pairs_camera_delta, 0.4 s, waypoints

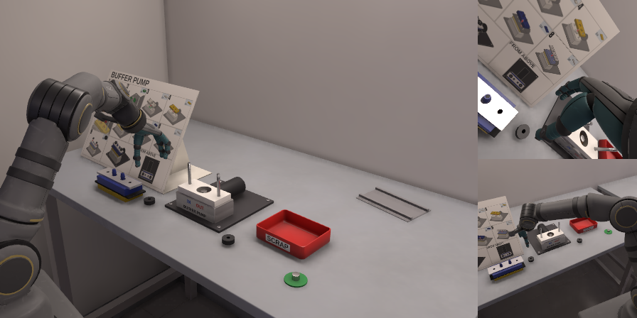R -229 -2 1274, 0 93 38, 67 -28 69, 70, tips 13 -2 104, 18 81 105, 4 80 105. Base. Camera 1459, 0 -92 -38

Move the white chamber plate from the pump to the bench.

position x=+112 y=+17 z=-54 rotation rx=+0.4 ry=+0.1 rz=-0.4 grip=-1 thumb thumb_x=+0 thumb_y=+0 thumb_z=+0 index index_x=+0 index_y=+0 index_z=+0 middle middle_x=+0 middle_y=+0 middle_z=+0 | base forward=+0 left=+0 turn_left=+0.0
